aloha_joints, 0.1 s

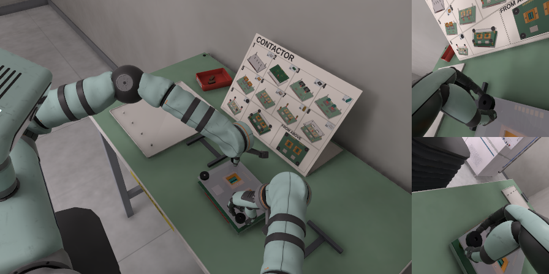R joints 84 60 -68 86 152 -90 -48, 512 -155 921, -1 0 -100, -38 92 0, 17, tips 13 19 104, 13 60 105, 5 37 62. L joints 121 14 -118 58 128 -96 149, 616 21 920, 0 0 -100, -55 -83 0, 16, tips 13 -19 104, 13 -59 106, 6 -37 62. Torso joints 194. Base. Camera 211 -488 1647, 36 61 -70, 86 -51 0
[2.120, 0.245, -2.063, 1.019, 2.240, -1.677, 2.600, 0.20, 0.013, -0.019, 0.104, 0.013, -0.059, 0.106, 0.006, -0.037, 0.062, 1.464, 1.042, -1.192, 1.496, 2.645, -1.572, -0.832, 0.21, 0.013, 0.019, 0.104, 0.013, 0.060, 0.105, 0.005, 0.037, 0.062, 0.194, 0.000, 0.000, 0.000]

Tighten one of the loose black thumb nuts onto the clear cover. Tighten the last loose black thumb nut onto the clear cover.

[2.120, 0.244, -2.063, 1.019, 2.241, -1.678, 2.599, 0.00, 0.013, -0.030, 0.102, 0.015, -0.044, 0.102, 0.006, -0.037, 0.059, 1.463, 1.043, -1.192, 1.497, 2.645, -1.572, -0.831, 0.00, 0.014, 0.026, 0.103, 0.014, 0.051, 0.104, 0.005, 0.037, 0.061, 0.194, 0.000, 0.000, 0.000]
